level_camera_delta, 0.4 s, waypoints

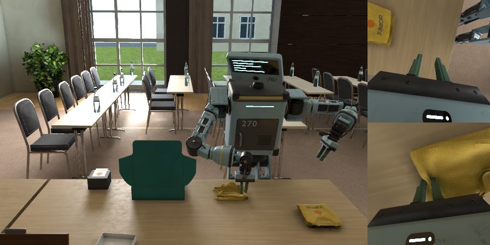R 356 921 1666, -1 100 0, -100 -1 -1, 15. L 797 719 1710, -42 91 1, -1 -1 100, 33. Base. Camera 941, 0 29 96, 100 -1 0

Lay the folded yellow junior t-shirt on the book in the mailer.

R499502501500500500495 L500500500 B500500500
